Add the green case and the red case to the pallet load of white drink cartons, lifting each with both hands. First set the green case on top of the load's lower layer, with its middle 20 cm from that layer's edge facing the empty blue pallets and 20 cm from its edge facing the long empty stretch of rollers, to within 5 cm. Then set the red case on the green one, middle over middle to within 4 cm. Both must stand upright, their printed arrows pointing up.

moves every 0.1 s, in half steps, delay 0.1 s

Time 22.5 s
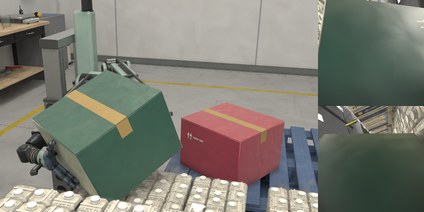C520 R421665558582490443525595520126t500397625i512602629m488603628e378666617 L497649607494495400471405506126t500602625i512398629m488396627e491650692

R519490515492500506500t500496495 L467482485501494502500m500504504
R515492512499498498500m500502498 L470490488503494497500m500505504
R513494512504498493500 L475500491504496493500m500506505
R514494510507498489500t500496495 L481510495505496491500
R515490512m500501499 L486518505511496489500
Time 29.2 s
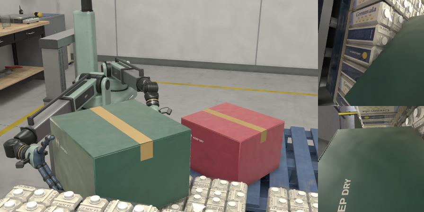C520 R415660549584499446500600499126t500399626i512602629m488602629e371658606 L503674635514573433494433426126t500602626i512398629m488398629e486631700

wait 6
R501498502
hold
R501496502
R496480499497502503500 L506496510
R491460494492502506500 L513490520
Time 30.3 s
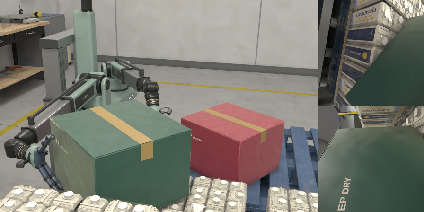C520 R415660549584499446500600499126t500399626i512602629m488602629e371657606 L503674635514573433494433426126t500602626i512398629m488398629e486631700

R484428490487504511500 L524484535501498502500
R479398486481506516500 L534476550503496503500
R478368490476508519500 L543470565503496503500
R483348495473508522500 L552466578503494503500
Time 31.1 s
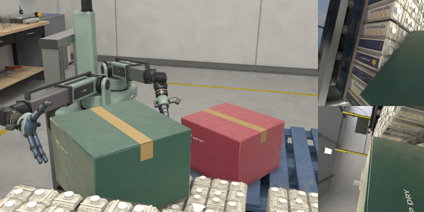C520 R411622548581502441481595477126t500399626i512602629m488602629e370621609 L516666656515575436499435424126t500602626i512398629m488398629e496623719

R555348552480504513500 L571466608503492503500
R571358560482502512500 L572468610503492505500
R589372569483500508500 L573472615501492504500
R602386577486498505500 L575474615501490504500
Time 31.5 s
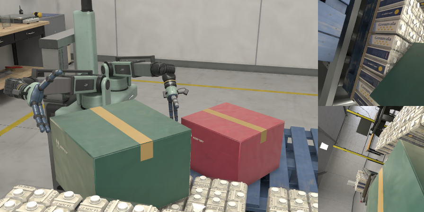C520 R420597556579502439472590467126t500399626i512602629m488602629e380601618 L527660673516577438504437423126t500602626i512398629m488398629e505618733

R615406582489496501500 L576480618501490502500
R622424586492494498500 L577484616503490503500
R632442589495494497500 L577488616503492503500
R637458592497492495500 L577490616501492502500
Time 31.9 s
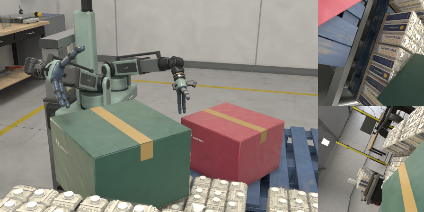C520 R438582569580499441472588461126t500399626i512602629m488602629e396591630 L540657692518577439509437423126t500602626i512398629m488398629e514615749

R641474593500490494500 L575496613501492502500
R641488593502490492500 L574500611501490502500
R641502591503488490500 L573504606501490502500
R639512591505488491500 L571506606501490502500
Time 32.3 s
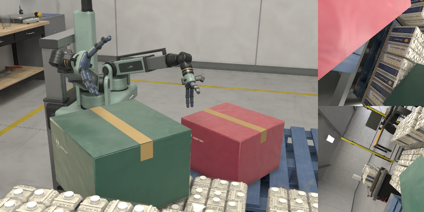C520 R462578584583496444477589460126t500399626i512602629m488602629e414592642 L552657711520578441514438423126t500602626i512398629m488398629e522615764

R639524591507486489500 L570510603501492502500
R637532592507486489500 L571514600501492502500
R634542594509486490500 L570516595501492504500
R631550593508486492500 L570518593
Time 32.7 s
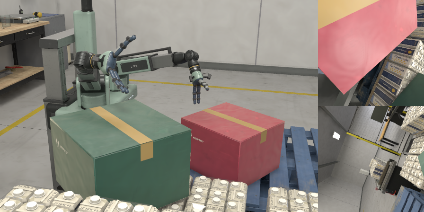C520 R485582599587493451486591462126t500399626i512602629m488602629e431598653 L564658728521579442519439423126t500602626i512398629m488398629e531617776

R626556594510484492500 L569520591499494502500
R624564593510484492500 L568522588499494502500
R620570594512482493500 L567522584499492502500
R618574594512482495500 L567524582499492504500
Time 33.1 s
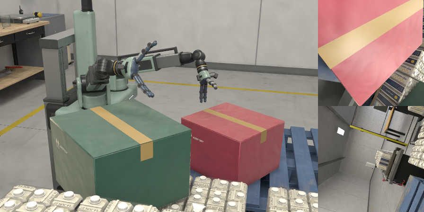C520 R506592614590491457493594466126t500399626i512602629m488602629e445608663 L576662743522579443522439424126t500602626i512398629m488398629e541619788

R612580594512482495500 L566526578498492501500
R608586593513482497500 L567526574498494501500
R603592594513482499500 L566528569496494501500
R599596595513482499500 L567528567496494501500
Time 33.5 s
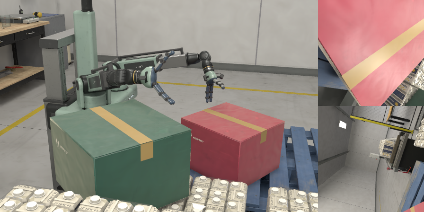C520 R525606630594491466499596473126t500399626i512602629m488602629e457620672 L587666755523578442526438426126t500602626i512398629m488398629e550623798

R593600593512482501500 L568530564496494501500
R587606592514482502500 L569530560496494501500
R584612591514482504500 L569530553495494503500
R578616589514482504500 L570530550494494500500
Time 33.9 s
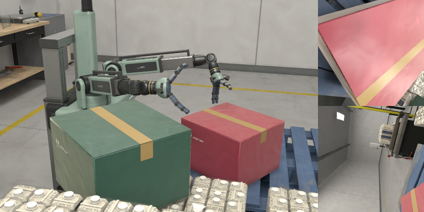C520 R541623645597493475502598480126t500399626i512602629m488602629e467632681 L598671765524577441529436429126t500602626i512398629m488398629e560628807

R572620587514482504500 L571532546494494500500
R567626584515482504500 L574530542494494500500
R557628579515484504500 L574530534494494500500
R551626572514486502500 L573528528492494500500
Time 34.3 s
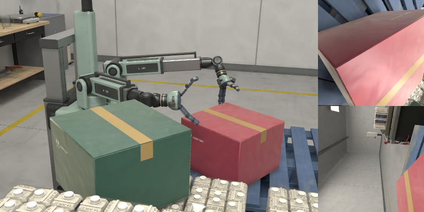C520 R553643660599496485502599488126t500399626i512602629m488602629e475647687 L610677773525575439532434432126t500602626i512398629m488398629e571634813

R540616560512488501500 L565524519492494498500
R531602548510490501500 L558520514492496498500
R520580534508492500500 L545514508494496498500
R512560524506496500500 L534510503
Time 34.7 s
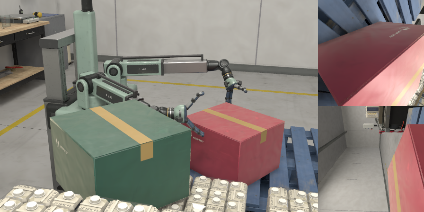C520 R560662670600497491503600495126t500399626i512602629m488602629e480661691 L621681776528572436533431436126t500602626i512398629m488398629e580638817

R507538514 L520506501
R502518507502498501500 L510502501
hold
hold
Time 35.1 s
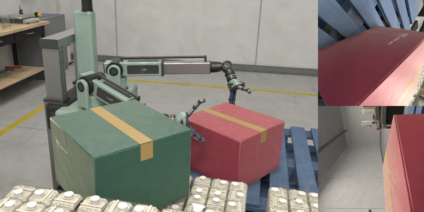C520 R561669672600497492503600498126t500399626i512602629m488602629e481664692 L625682776528571436534430437126t500602626i512398629m488398629e582639817

hold
L500498500
hold
hold
R498498499 L498498499
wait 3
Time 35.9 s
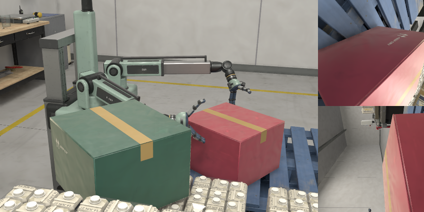C520 R561669672600497493503600498126t500399626i512602629m488602629e481664692 L625682776528571436534430437126t500602626i512398629m488398629e582639817

R500500500 L500500500
R500506500e500508500 L500506500e500508500
R500518500e500520500 L500518500e500520500
R500534500e500534500 L500532500e500536500
R500548500e500548500 L500546500e500548500
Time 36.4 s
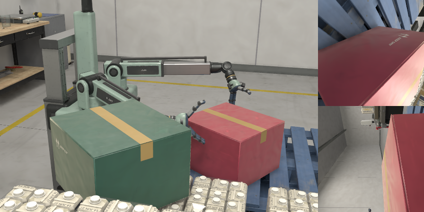C520 R561671672600497493503600498126t500399626i512602629m488602629e481667692 L625685776528571436534430437126t500602626i512398629m488398629e582642817

R500556500e500556500 L500556500e500558500
R500558500e500558500 L500558500e500560500
R500556500e500556500 L500556500e498558499
R498550499e499550502 L500548500e498552499
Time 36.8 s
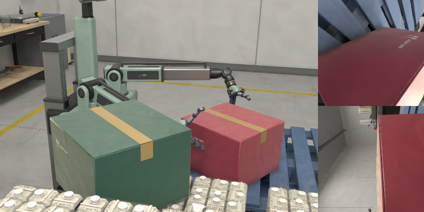C520 R561681672600497493503600498126t500399626i512602629m488602629e481676692 L625695776528571436534430437126t500602626i512398629m488398629e582651817

R498546499e499548502 L498546499e500548500
R498544499e499546502 L498544499e500546500
R500540500e499544502 L500540500e500544500
R500548500e500550500 L500548500e500550500
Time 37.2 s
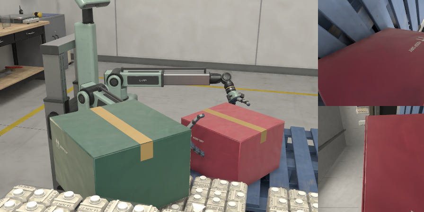C520 R561689672600497493503600498126t500399626i512602629m488602629e481684692 L624702776528571436534430437126t500602626i512398629m488398629e582659817

R500548500e499550502 L500548500e500552500
R499546502e499548502 L500546500e500548500
R499546502e499548502 L500544500e500548500
R500550500e499552502 L500550500e500554500
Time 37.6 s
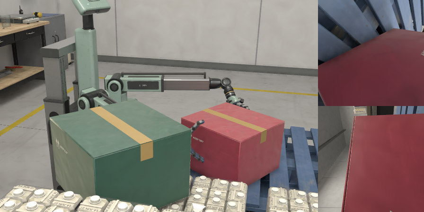C520 R561697672600497493503600498126t500399626i512602629m488602629e481692692 L625710776528571436534430437126t500602626i512398629m488398629e582667817

R500550500e500550500 L500548500e500552500
R500544500e500546500 L500544500e500548500
R500546500e499548502 L500546500e500550500
R500544500e500546500 L499544502e499548502
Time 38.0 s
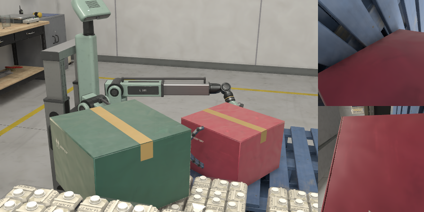C520 R561705672600497493503600498126t500399626i512602629m488602629e481701692 L625719776528571436534430437126t500602626i512398629m488398629e582675817

R500548500e500550500 L499548502e499550502
R500546500e499548502 L500546500e498550499
R500538500e499542502 L498538499e500542500
R500526500e499530502 L498526499e498530499
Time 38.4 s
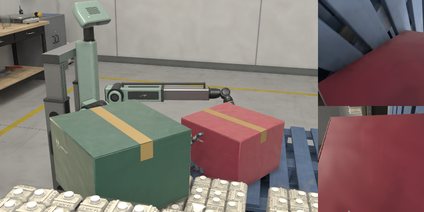C520 R561713672600497493503600498126t500399626i512602629m488602629e481708692 L625726776528571436534430437126t500602626i512398629m488398629e582683817

hold
L500504500
hold
hold
R511502513500502500500 L484502483
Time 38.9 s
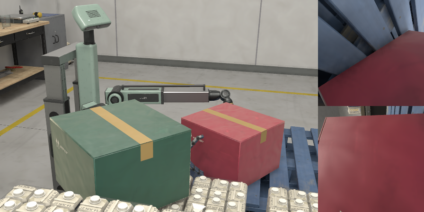C520 R561715672600497493503600498126t500399626i512602629m488602629e481710692 L625728776528571436534430437126t500602626i512398629m488398629e582685817

R524502525 L468502467
R530504529502502499500 L463504459
R527502524503502497500 L468502467503502497500
R523502521506502491500 L472502474504506493500
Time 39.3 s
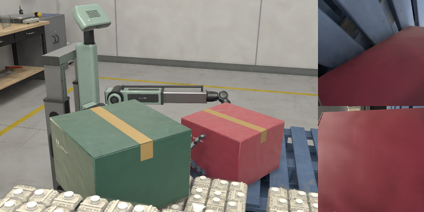C520 R565715676600496491504600498126t500399626i512602629m488602629e484711695 L620729771528572436534430437126t500602626i512398629m488398629e577686812

R524500519507502489500 L471498478506510491500
R521500514507502489500 L468498479
R522498510 L464498480
R529500501509500490500 L453500481501512496500
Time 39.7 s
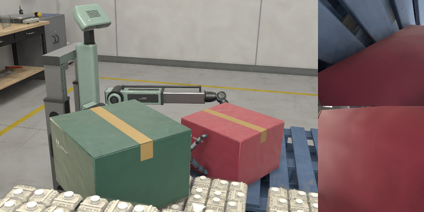C520 R567716677599495490505600499126t500399626i512602629m488604627e486712696 L618729770530572437536431438126t500602626i512398629m488398629e575685811

R536498491511500490500 L440500484498512499500
R546498481513500491500 L423500488495512503500
R554496475 L412498489494512507500t500499500
R561494473511498489500m500494505 L404498487492512508500
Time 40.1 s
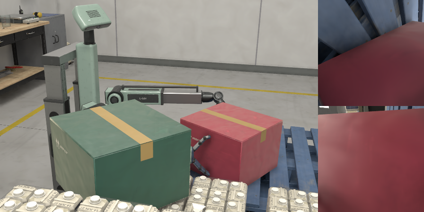C520 R571716673599499489501600501126t500399626i512602629m488608624e490711693 L610729771526570434546431444126t500603625i512398629m488398629e569687814

R567496474509498488500m500492507 L401498482490512508500
R569498483507498489500m500490509 L405498477488512505500
R567500491m500487511 L414498475491512502500
R558500501m500484513 L429498473494514498500
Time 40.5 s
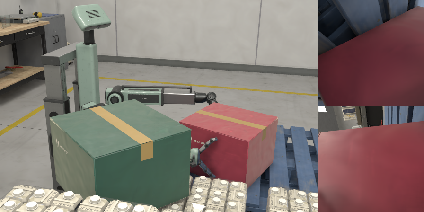C520 R578715666599500488500600505126t500399626i512602629m488611620e497710687 L597729771522564427556430455126t500602625i512398629m488398629e558689818

R548500507501496490500m500482514 L447498473499514496500
R531500502496496491500m500481514 L472498488502514494500
R515498491493496494500m500481513 L491498504502512494500
R501496482496498493500m500484510 L504498516502510494500
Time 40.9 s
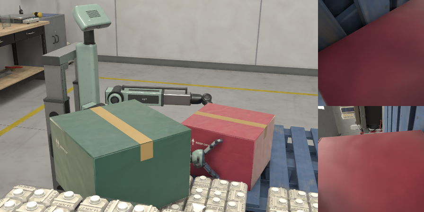C520 R582716664600502491498600499126t500399626i512602629m488599631e501710684 L592729771521561423558429460126t500602625i512398629m488398629e554691819

R491492473502500492500 L512498524502506494500
R483496477502500494500m500496502 L523498523501502496500
R480498482m500507496 L536498514
R475498491m500511494 L547496502501500502500
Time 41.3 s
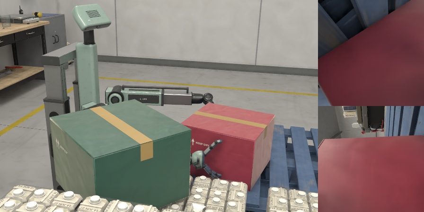C520 R580716660600499491500600499126t500399626i512602629m488591635e500711681 L595729774520560423556428459126t500601626i512398629m488398629e557692822

R469496498498500499500m500511494 L560496493t500501500
R464496503m500506496 L573496484503500505500
R464498505498500501500 L575496481
R472498505 L558496484501500502500
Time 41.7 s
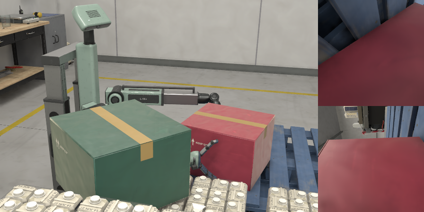C520 R575716660600499491500600498126t500399626i512602629m488602629e495711681 L606729772519562424558430458126t500602626i512398629m488398629e569691820

hold
hold
hold
hold
R484498506500504500500 L504500501502504501500
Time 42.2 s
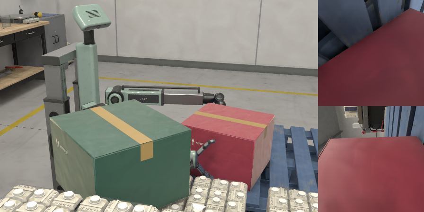C520 R573716661600500491500600498126t500399626i512602629m488602629e493710682 L610729771518562424558431458126t500602626i512398629m488398629e574690819

R467498514500508500500 L506502500502508499500
R453498523500510500500 L510502501502512499500
R454498525500510500500 L511504497503512497500
R482502520500508500500 L506510487502510499500
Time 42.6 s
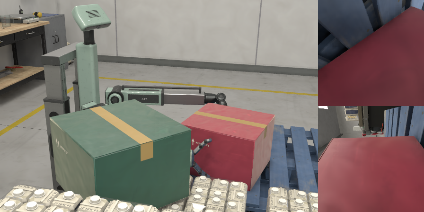C520 R567715664599500487500600498126t500399626i512602629m488602629e487710687 L611729771515563424555431454126t500602626i512398629m488398629e577690819

R517504513501504498500 L501516473
R543506509502502499500 L495520464
R549506509 L492518459
R541504515505502497500 L489512462502502499500
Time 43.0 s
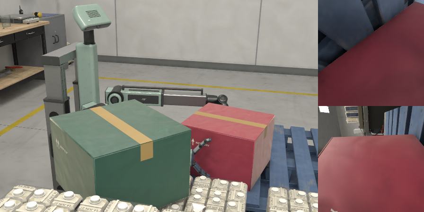C520 R571717666599499485501600499126t500399626i512602629m488602629e491711689 L611732766513563424554431452126t500602626i512398629m488398629e578693814

R528500520507502496500 L488506468505504495500
R519500522510502494500 L487504470508508494500
R513500520512502495500 L485502469508510494500i500502501
L484502469
